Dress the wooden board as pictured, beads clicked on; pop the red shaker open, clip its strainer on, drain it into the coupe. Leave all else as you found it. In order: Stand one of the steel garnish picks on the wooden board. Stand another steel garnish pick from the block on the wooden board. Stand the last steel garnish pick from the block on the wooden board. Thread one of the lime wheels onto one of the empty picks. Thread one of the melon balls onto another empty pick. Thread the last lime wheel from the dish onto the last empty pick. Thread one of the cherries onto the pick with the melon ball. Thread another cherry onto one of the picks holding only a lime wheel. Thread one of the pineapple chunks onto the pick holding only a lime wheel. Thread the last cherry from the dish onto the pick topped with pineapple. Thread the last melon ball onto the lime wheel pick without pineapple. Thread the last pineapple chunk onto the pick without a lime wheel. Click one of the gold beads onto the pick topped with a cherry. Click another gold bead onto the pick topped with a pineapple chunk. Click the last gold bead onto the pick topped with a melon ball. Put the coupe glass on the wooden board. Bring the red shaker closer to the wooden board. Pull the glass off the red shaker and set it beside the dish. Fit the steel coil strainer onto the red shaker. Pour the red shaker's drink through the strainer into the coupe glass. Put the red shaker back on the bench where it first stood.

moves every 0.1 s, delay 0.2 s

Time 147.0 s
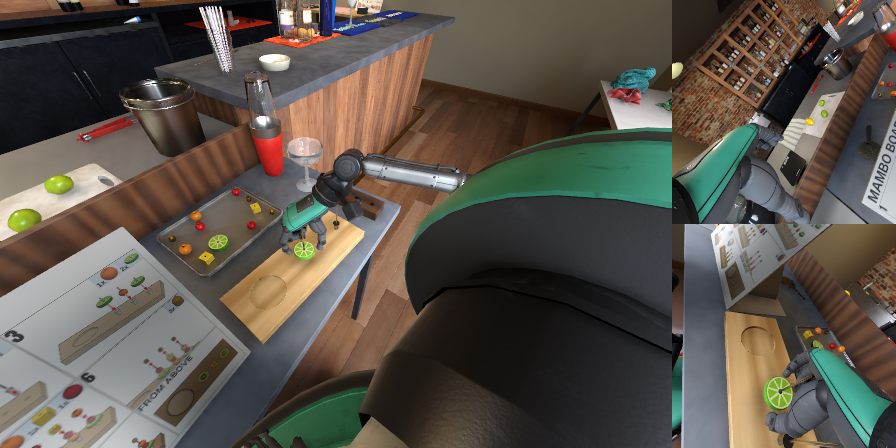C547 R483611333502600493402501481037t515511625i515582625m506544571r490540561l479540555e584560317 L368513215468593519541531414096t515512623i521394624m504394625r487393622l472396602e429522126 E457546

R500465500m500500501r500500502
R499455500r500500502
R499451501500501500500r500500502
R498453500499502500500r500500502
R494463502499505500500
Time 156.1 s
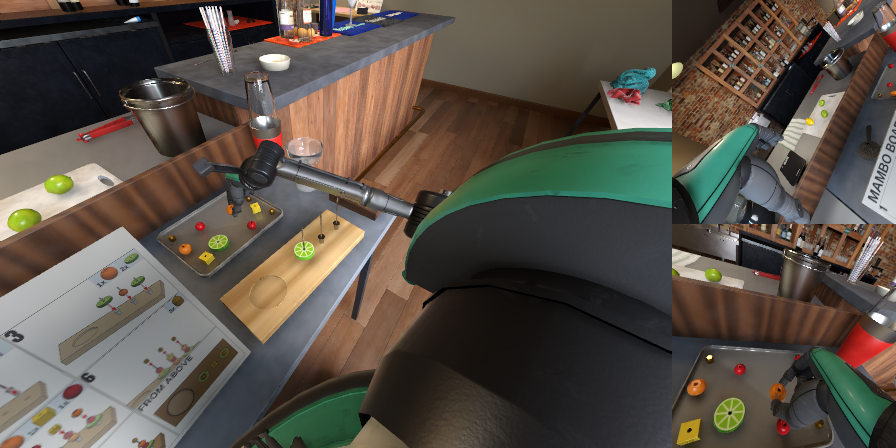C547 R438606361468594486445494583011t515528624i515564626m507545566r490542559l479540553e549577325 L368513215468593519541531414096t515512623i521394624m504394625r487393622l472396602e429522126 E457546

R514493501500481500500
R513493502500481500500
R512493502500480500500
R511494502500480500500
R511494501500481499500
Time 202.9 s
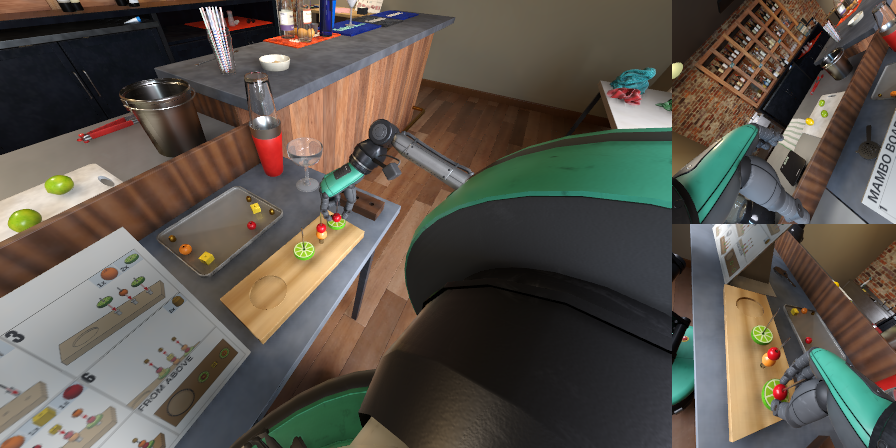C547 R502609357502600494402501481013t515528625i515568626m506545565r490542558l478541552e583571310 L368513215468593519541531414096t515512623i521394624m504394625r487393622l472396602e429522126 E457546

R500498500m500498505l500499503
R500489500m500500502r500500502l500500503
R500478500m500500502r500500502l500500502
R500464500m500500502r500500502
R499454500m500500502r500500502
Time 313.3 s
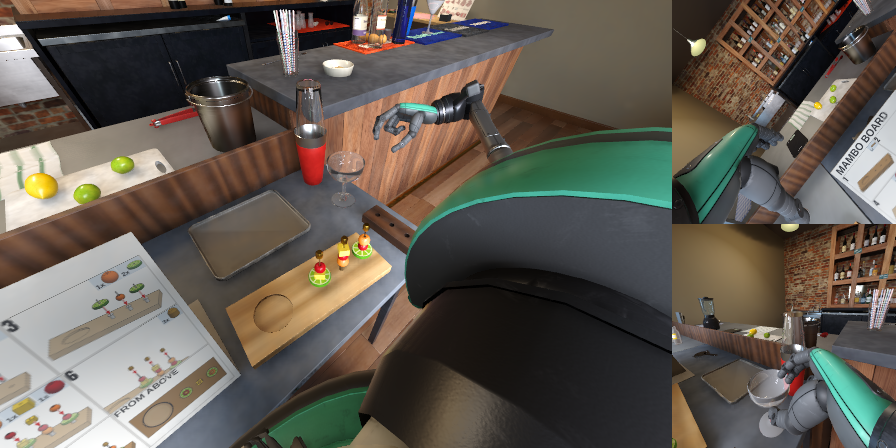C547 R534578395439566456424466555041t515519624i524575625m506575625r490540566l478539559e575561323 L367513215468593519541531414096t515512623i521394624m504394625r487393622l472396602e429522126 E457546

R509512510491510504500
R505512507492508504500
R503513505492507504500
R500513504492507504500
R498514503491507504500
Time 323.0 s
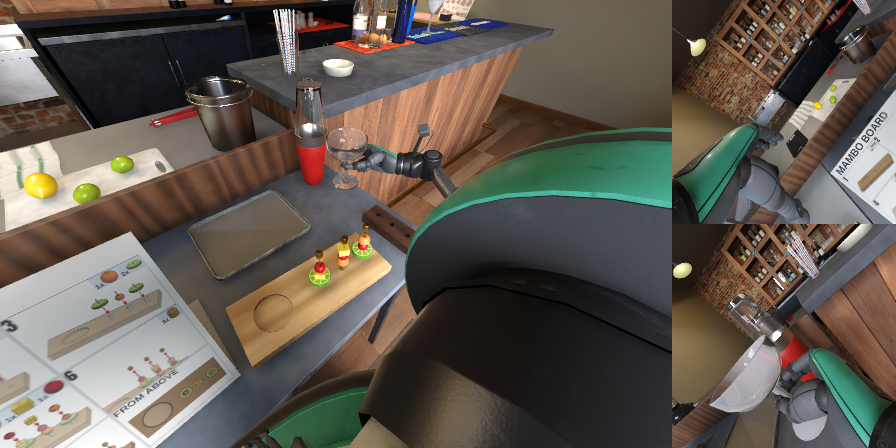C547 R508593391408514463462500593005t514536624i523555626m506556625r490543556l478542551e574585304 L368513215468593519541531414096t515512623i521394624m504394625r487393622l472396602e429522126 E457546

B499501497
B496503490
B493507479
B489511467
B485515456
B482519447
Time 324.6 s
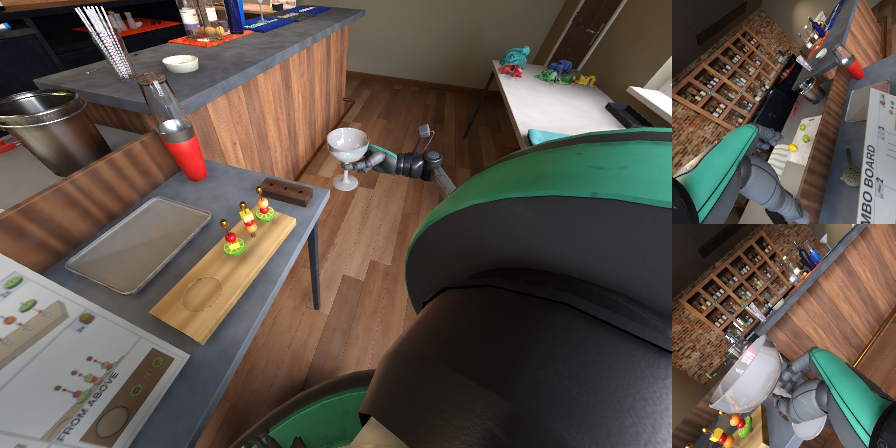C547 R508593391408514463462500593005t514536624i524554626m506556625r489543556l478542551e573585304 L368513215468593519541531414096t515512623i521394624m504394625r487393622l472396602e429522126 E457546

B482519445
B485516455
B488512466
B492508477
B496504488
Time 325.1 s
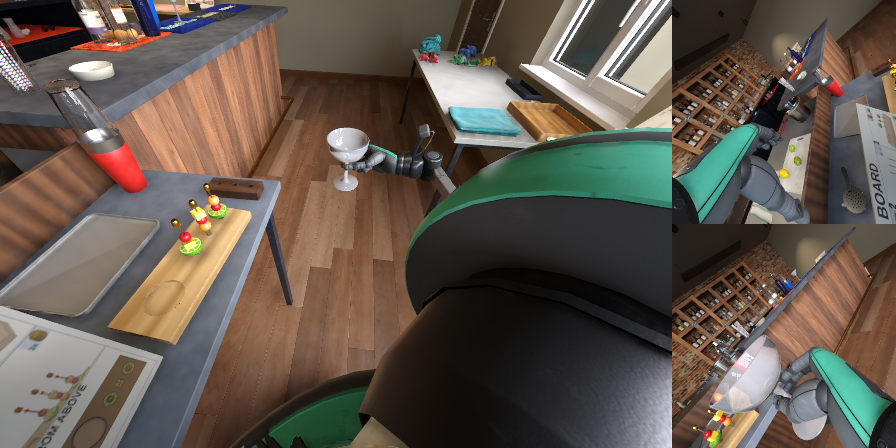C547 R508593391408514463462500593004t514536624i524554626m506556625r489543556l478542551e574585304 L368513215468593519541531414096t515512623i521394624m504394625r487393622l472396602e429522126 E457546

hold
hold
hold
hold
hold
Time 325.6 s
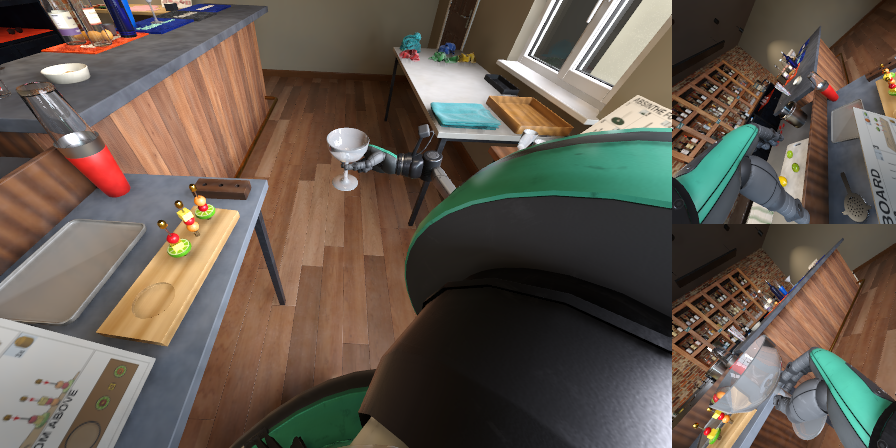C547 R508593391408514463462500593004t514536624i524554626m506556625r489543556l478542551e574585303 L368513215468593519541531414096t515512623i521394624m504394625r487393622l472396602e429522126 E457546

hold
hold
hold
E504500
E522501
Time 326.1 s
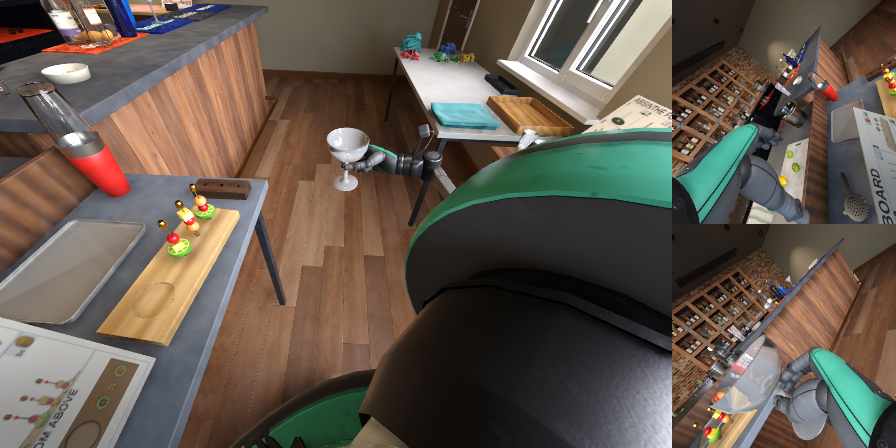C547 R508593391408514463462500593004t514536624i524554626m506556625r489543556l478542551e574585304 L368513215468593519541531414096t515512623i521394624m504394625r487393622l472396602e429522126 E457546

E552503
E587506
E615508
E630509
E629508
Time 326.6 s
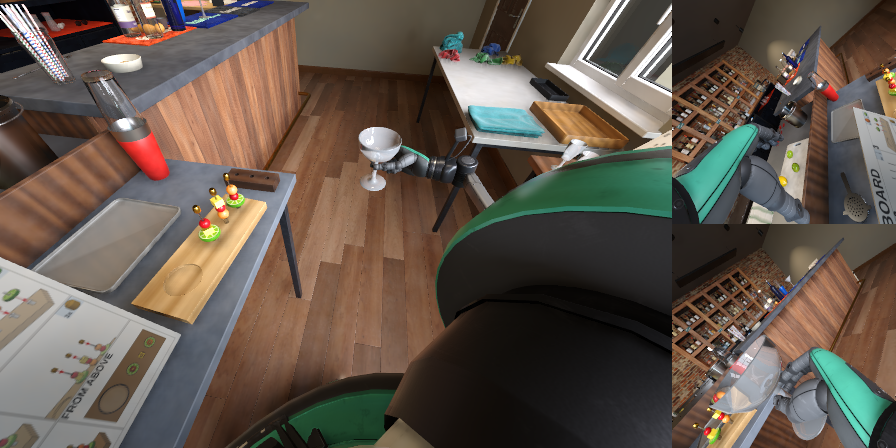C549 R546593384402514485485500599004t514536624i524554626m506556625r489543556l478542551e589585284 L368513245474593526520531407096t515512623i521394624m504394625r487393622l472396602e407521145 E471547

E611507
E580505
hold
Rt505519494
hold
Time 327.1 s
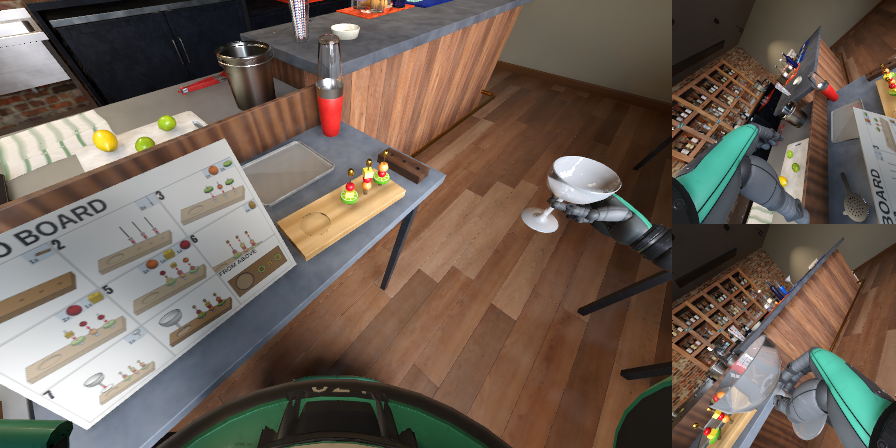C551 R621592335409514540540500592004t514536624i524554626m506556625r489543556l478542551e603584227 L396512313491593536467531411096t515512623i521394624m504394625r487393622l472396602e375521207 E503549

hold
hold
hold
hold
R493492502
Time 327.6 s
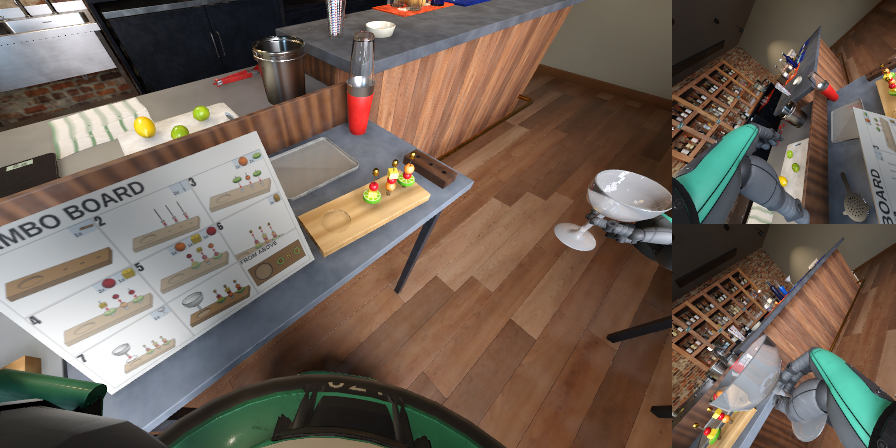C551 R627592326412514546546500589004t515536625i524554626m506556625r489543556l478542551e603584220 L402512319494593536461531413096t515512623i521394624m504394625r487393622l472396602e374520215 E507549

R484485506500501500500
R473480510500502500500
R464479514500502500500
R458478515500502500500
R456480515500502500500
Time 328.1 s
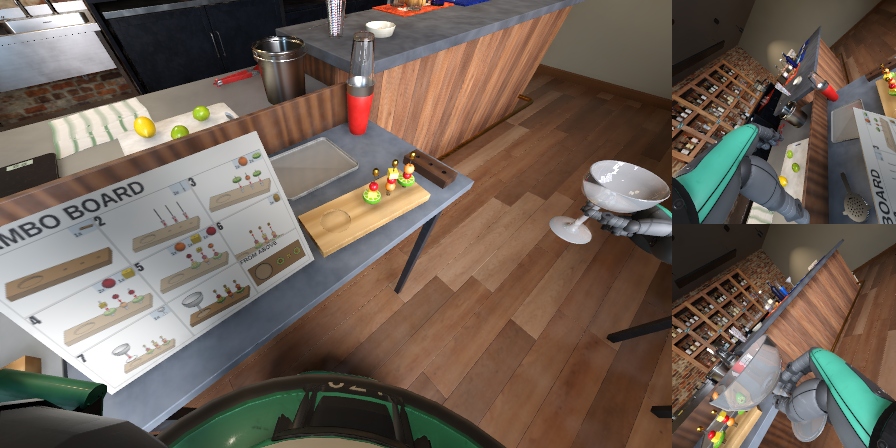C551 R619586329413514547548500588004t515536625i524554626m506556625r489543556l478542551e601585216 L402512319494593536461531413096t515512623i521394624m504394625r487393622l472396602e374520215 E507549

R456482514500502500500e500499491
R455484513500502500500e502496492
R453486511e503495493
R452487509500501500500t503519493i497488495m500491496e505494495
R451490507500502500500e508492496
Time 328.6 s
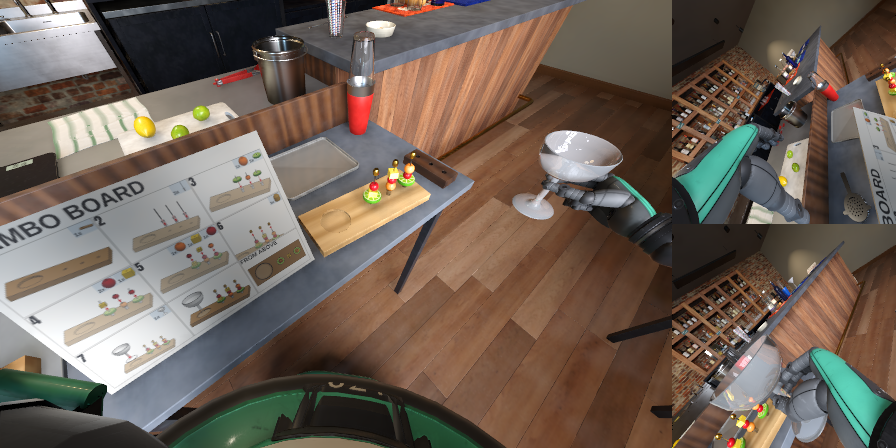C551 R596576337415514550551500586004t515536625i524554626m506556625r489543556l478542551e601585212 L402512319494593536461531413096t515512623i521394624m504394625r487393622l472396602e374520215 E507549

R451491506500502500500
R451493505
R451494503500501500500e497505508
R451495503e478523511
R451497503
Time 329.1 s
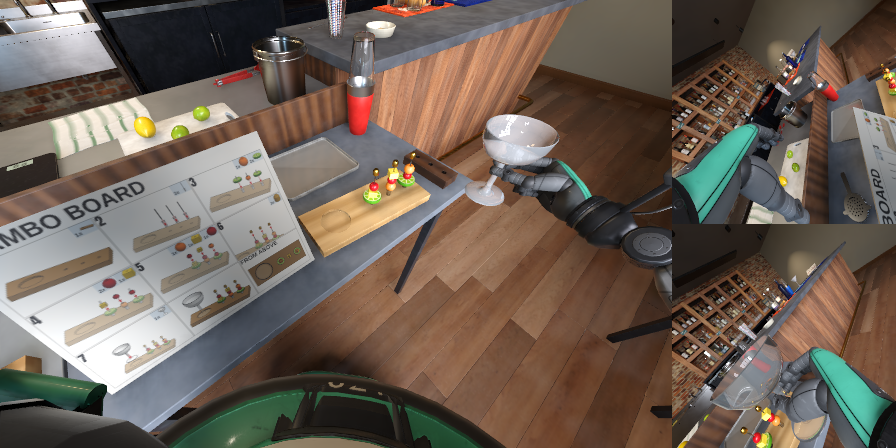C551 R569571341416514552553500585004t515536624i523554626m507555625r489543556l478542551e604582213 L402512319494593536461531413096t515512623i521394624m504394625r487393622l472396602e374520215 E507549

R451500503500501500500
R451503503
R451505504500501500500
R451509504
R452513504
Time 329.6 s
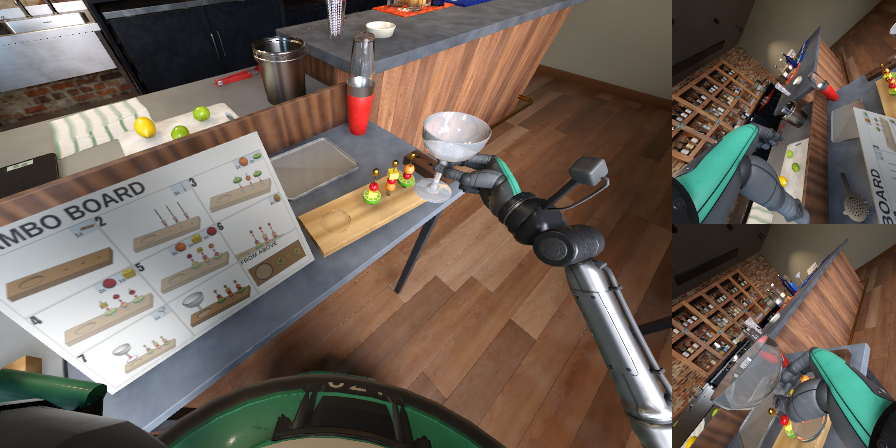C551 R546571343416514553554500584004t515536624i523554626m507555625r489543556l478542551e587595218 L402512320494593536461531413096t515512623i521394624m504394625r487393622l472396602e374520215 E507549

R453517504
R455520504e470508504
R456522504499499500500t502518493e483504506
R459525505e490502507
R462528505e486502505
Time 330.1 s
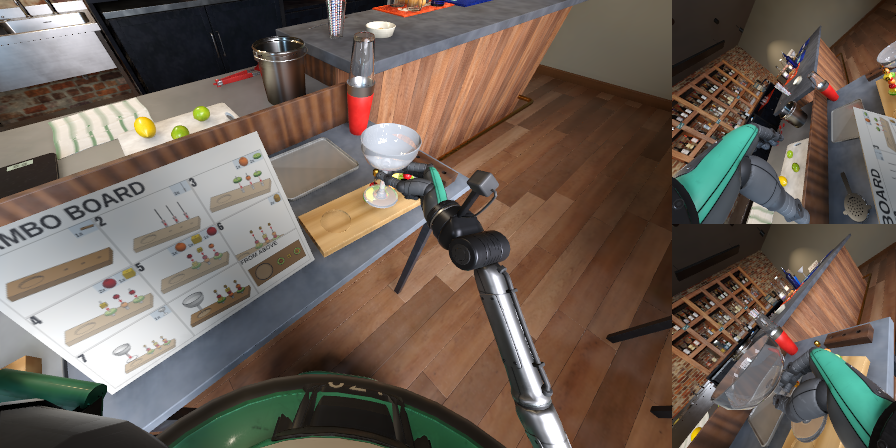C551 R520578346417514554554500584004t515536624i523554626m507555625r489543556l478542551e565604222 L402512319494593536461531413096t515512623i521394624m504394625r487393622l472396602e374520215 E507549

R467533503e481502501
R473535502e480502498
R484530501e487501497
R494521500e495500498
R500511499e499500499
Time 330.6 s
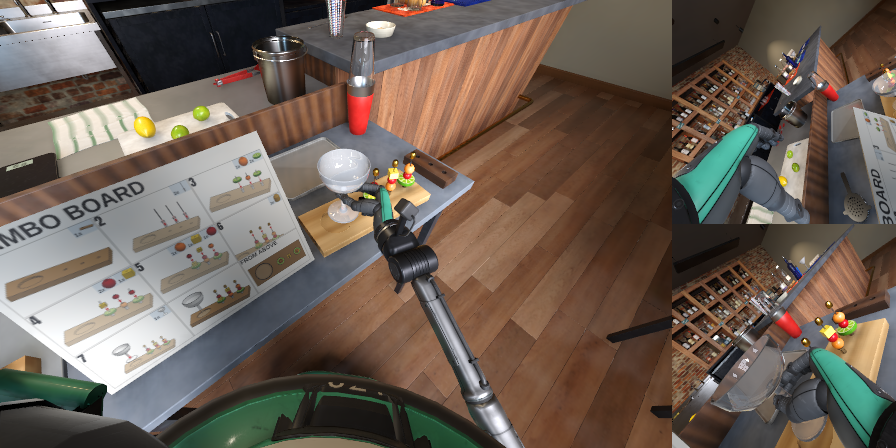C551 R501594348416514553553500585003t515536624i523554626m507556625r489543556l478542551e557605224 L402512319494593536461531413096t515512623i521394624m504394625r487393622l472396602e374520215 E507549

Re500500499
hold
R500499500
R499500500
R496501500
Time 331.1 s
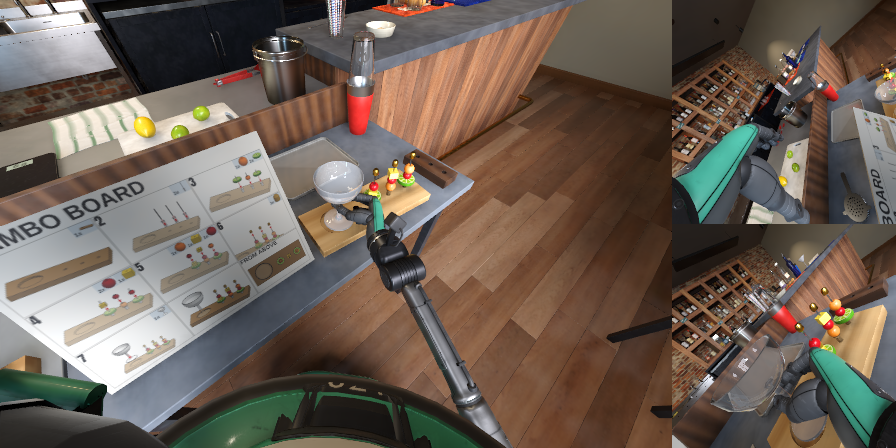C551 R499600348416514553553501585003t514536624i522554626m507556625r489543556l478542551e555605223 L402512319494593536461531413096t515512623i521394624m504394625r487393622l472396602e374520215 E507549

R494503500
R495504501
R498505501
R500505501
R500505500
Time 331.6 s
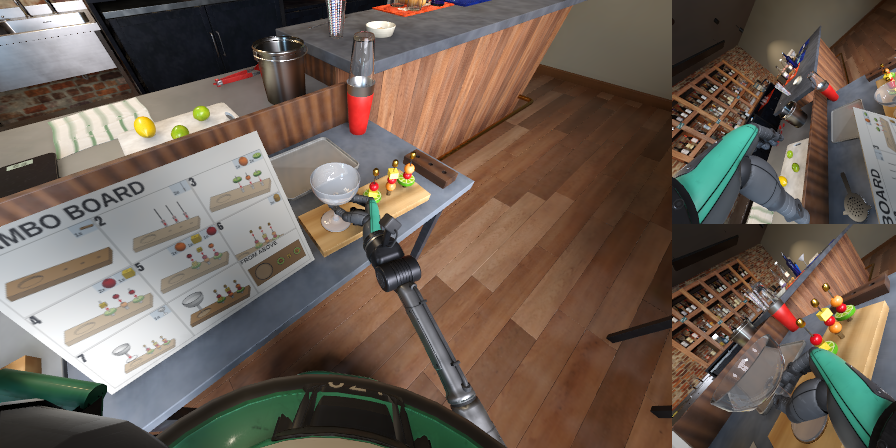C551 R497602349416514553553501585003t514536624i522554626m507556625r489543556l478542551e554605223 L402512319494593536461531413096t515512623i521394624m504394625r487393622l472396602e374520215 E507549

R500503500
hold
R500501500500500500500
hold
Rt501513496i499492497m499493497
Rt500505499i500497499m500498499
Rt500499500i500501500m500501500
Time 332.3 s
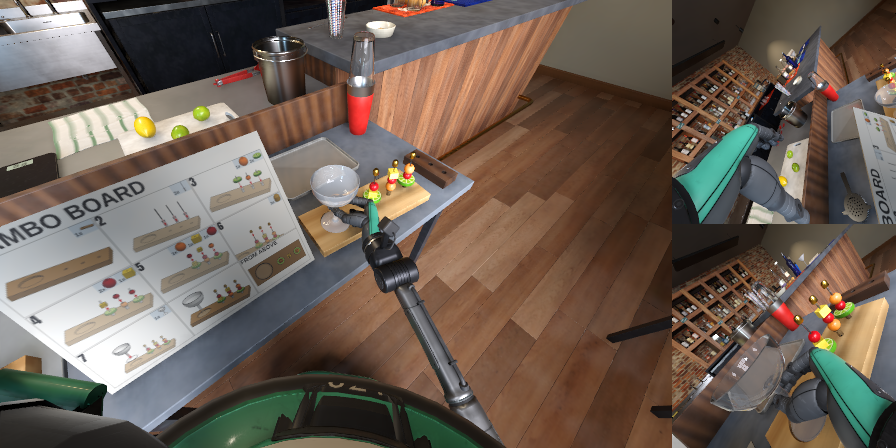C551 R497603349416514553553500585005t515535625i523554626m507556625r489543556l478542551e553605223 L402512319494593536461531413096t515512623i521394624m504394625r487393622l472396602e374520215 E507549

R500501500t500499500i499501500m500501500
Rt500499500i499502500m500502500
Rt500498500i499502500m500502500
Rt500495500i500507500m500506500r500499501l500499501
Rt500489500i501513500m500511500r500499502
Rt500489500i501514500m500512500r500498506l501498505
Rr500499504l501499503
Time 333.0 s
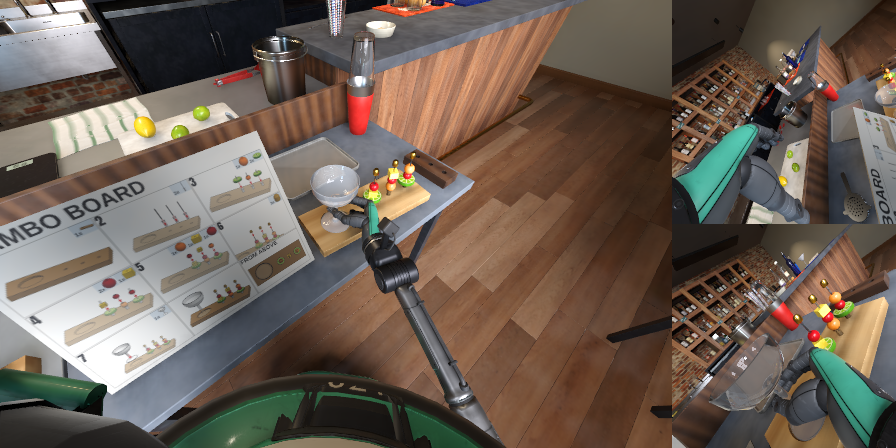C551 R497604349416514553553500585015t515531625i522560626m507561625r490542556l478541551e553605223 L402512319494593536461531413096t515512623i521394624m504394625r487393622l472396602e374520215 E507549

Rr501497504l501499506
Rt500499500i501501500r500499505
Rl501499504
Rr500501503l500500502
Rl500500501
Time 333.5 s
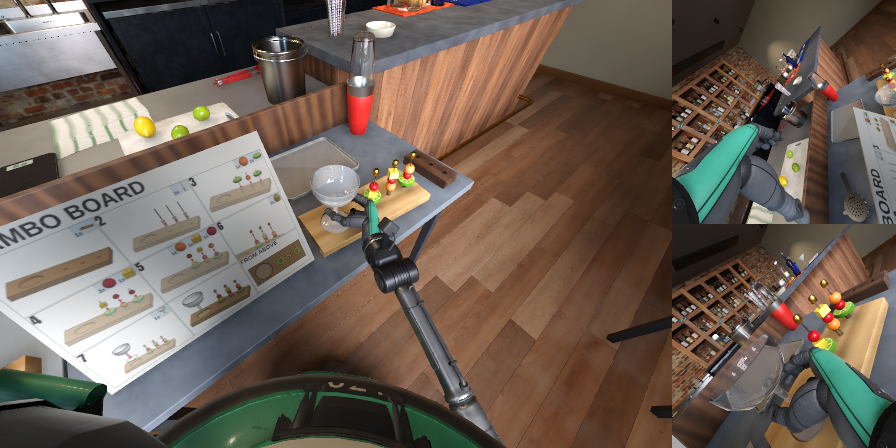C551 R497604349416514553553500585035t515521625i524572626m507572625r490539564l479539558e553605223 L402512319494593536461531413096t515512623i521394624m504394625r487393622l472396602e374520215 E507549

hold
R501500499
R508499495
R517498490
R527496484
R533494481
R534491482499503500500
